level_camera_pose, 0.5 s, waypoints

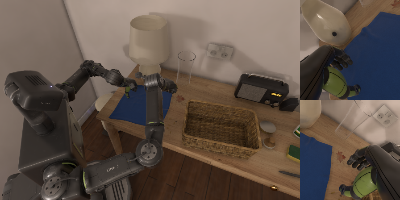R 62 687 675, 5 100 7, 58 -9 81, 49, tips 15 15 124, 21 79 125, 4 79 125, -12 80 122, -27 82 109. L -133 783 785, 0 100 1, -52 1 -85, 50, tips 15 -14 125, 21 -79 125, 4 -79 125, -12 -80 122, -28 -81 109. Camera 863, -2 73 68, 100 3 0
R516672419505600507558491581049t500500500i500500500m500500500r500500500l500500500 L467696446500600501448501415050t500500500i500500500m500500500r500500500l500500500

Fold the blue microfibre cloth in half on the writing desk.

R516703435502600504536495593050t501499500 L457702453501600504472504404050i500499500m500500499
